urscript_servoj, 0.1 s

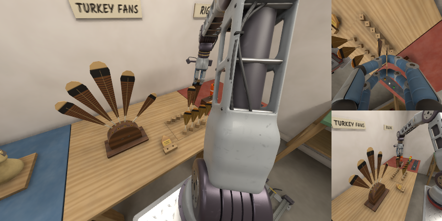R joints 38 27 89 0 64 2, 731 -357 271, 0 0 -100, 76 -65 0, 0, tips 18 -5 146, 18 6 146, -18 6 145, -18 -5 145. Torso joints 430. Base. Camera 276 147 590, 65 -38 -65, -51 -86 0
servoj([0.6634, 0.4641, 1.5605, 0.0017, 1.1193, 0.0378])
rq_move(255)
set_thumb([0.018, -0.005, 0.146])
set_index([0.018, 0.006, 0.146])
set_middle([-0.018, 0.006, 0.145])
set_ring([-0.018, -0.005, 0.145])
set_torso([0.430])
set_base([0.000, 0.000, 0.0000])

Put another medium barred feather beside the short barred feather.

servoj([0.6632, 0.4586, 1.5499, 0.0010, 1.1355, 0.0383])
set_thumb([0.018, 0.022, 0.128])
set_index([0.018, -0.033, 0.116])
set_middle([-0.018, -0.032, 0.117])
set_ring([-0.018, 0.033, 0.116])
